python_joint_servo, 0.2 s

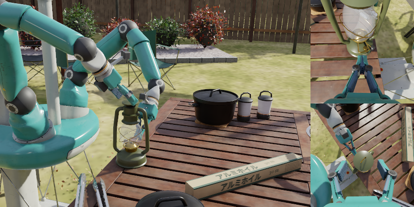R joints 0 3 115 20 43 108, 464 -157 241, 36 52 -77, 83 -56 0, 80. L joints -10 44 107 52 40 53, 470 -60 66, -6 -77 -64, -100 7 0, 0. Torso joints 405. Camera 882 -1167 585, -28 91 -31, 95 30 1
right.servo_j([0.006, 0.045, 2.005, 0.341, 0.748, 1.887])
right.gripper.move(0.080)
left.servo_j([-0.183, 0.771, 1.860, 0.911, 0.690, 0.923])
left.gripper.move(0.000)
torso.move(0.405)

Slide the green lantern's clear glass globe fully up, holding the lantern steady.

right.servo_j([-0.007, 0.082, 2.022, 0.359, 0.695, 1.870])
right.gripper.move(0.072)
left.servo_j([-0.205, 0.809, 1.854, 0.957, 0.662, 0.889])
